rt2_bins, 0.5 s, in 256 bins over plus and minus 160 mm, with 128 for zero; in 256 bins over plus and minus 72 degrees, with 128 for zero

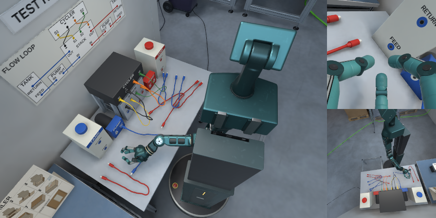R -85 492 916, -15 93 -35, 96 22 17, 24, tips 0 -21 152, 18 10 152, -17 10 153. Base. Camera -352 100 2055, 47 19 -86, 27 -96 -6

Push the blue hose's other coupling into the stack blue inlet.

0 96 109 138 122 102 178 211 128 128 128 128 128 128 128 128 128 128 128 128
